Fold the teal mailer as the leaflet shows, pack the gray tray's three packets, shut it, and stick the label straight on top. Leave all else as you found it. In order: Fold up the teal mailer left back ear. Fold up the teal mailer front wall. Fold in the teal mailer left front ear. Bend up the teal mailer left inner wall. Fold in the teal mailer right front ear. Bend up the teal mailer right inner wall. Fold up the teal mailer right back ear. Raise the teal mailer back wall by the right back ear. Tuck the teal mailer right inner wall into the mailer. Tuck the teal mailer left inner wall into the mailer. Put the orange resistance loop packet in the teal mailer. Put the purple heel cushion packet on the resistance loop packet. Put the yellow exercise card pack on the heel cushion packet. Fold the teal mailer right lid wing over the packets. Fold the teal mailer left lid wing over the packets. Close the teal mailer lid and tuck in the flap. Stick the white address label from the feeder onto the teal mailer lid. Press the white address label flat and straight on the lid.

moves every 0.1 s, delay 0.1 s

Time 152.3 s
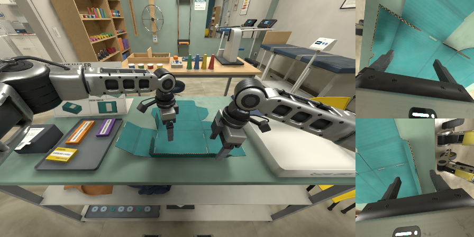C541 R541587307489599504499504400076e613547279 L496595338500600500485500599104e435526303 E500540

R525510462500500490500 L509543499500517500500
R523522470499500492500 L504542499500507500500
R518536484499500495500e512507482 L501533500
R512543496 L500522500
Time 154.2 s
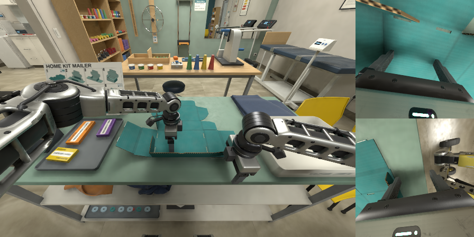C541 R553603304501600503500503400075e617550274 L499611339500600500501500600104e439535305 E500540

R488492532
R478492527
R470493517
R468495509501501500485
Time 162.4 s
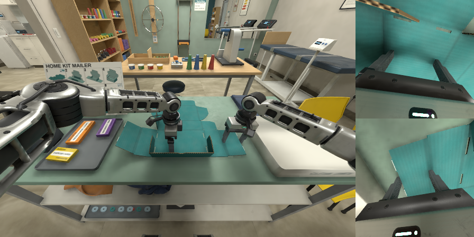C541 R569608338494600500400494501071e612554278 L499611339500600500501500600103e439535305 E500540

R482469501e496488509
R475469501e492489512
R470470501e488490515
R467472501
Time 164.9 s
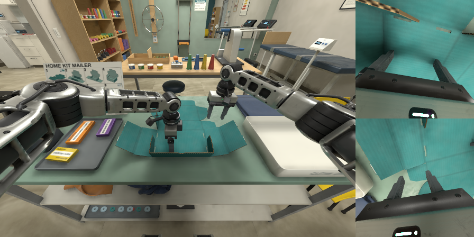C541 R553596363493600499400493501056e586546298 L499611339500600500501500600103e439535305 E500540

R502531507
R501512503
hold
hold
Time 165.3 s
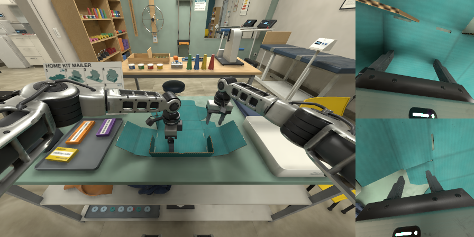C541 R553606365493600500400493501056e583549298 L499611339500600500501500600103e439535305 E500540

R498511501
R496518501
R493514501
R492504502
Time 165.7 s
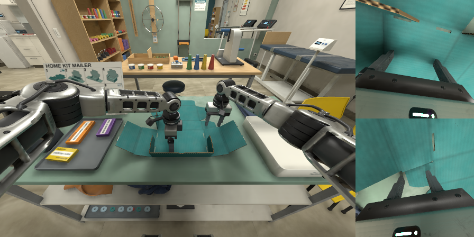C541 R552610365493600500400493501057e582551298 L499611339500600500501500600103e439535305 E500540

R493497501
R496491501
R496492501
hold
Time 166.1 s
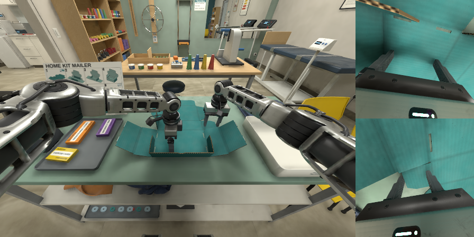C541 R551608365494600500400494501057e581550299 L499611339500600500501500600103e439535305 E500540

hold
R499504501
R501507501e502499499
R503508501
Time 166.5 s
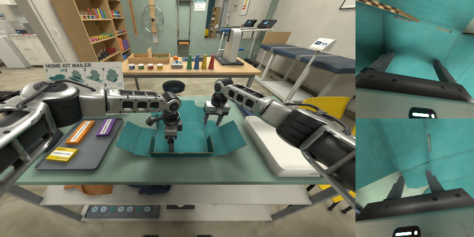C541 R551609365493600500400493501057e582550299 L499611339500600500501500600103e439535305 E500540

R503507501
R499506501
R494501501
R493493501
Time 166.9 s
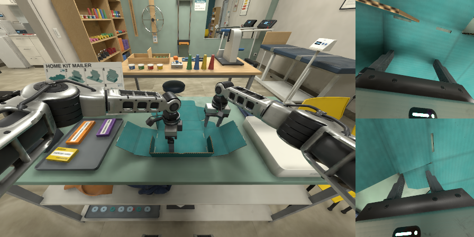C541 R551611365493600500400493501056e581551299 L499611339500600500501500600103e439535305 E500540

R494483501
R489476501
R482474501
R473475501
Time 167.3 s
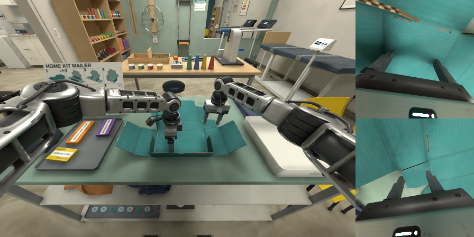C541 R549603365494600500400494501058e581547300 L499611339500600500501500600103e439535305 E500540

R464480501500499501482
R458492501
R459503501500500501486
R464515501
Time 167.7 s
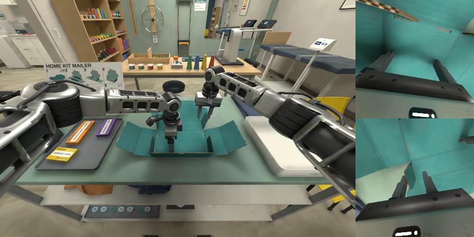C541 R534596365494600500400494501027e571545302 L499611339500600500501500600103e439535305 E500540

R471525501
R480529501
R487528501
R494517502
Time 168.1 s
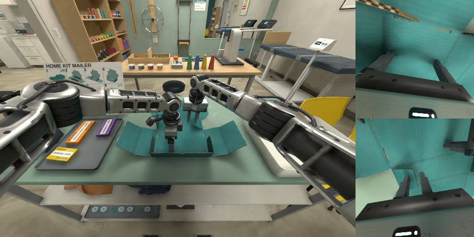C541 R523606365493600500400493501026e561549302 L499611339500600500501500600103e439535305 E500540

R498507501
hold
hold
hold
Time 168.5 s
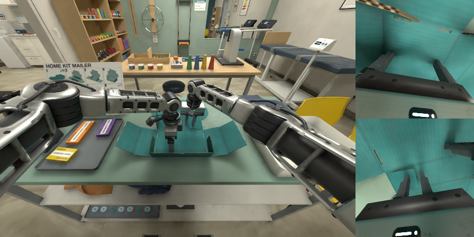C541 R522608365493600500400493501026e560549302 L499611339500600500501500600103e439535305 E500540

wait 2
R501498502
R506482502e509489503
R512465501e517482505
R514456501e519478503
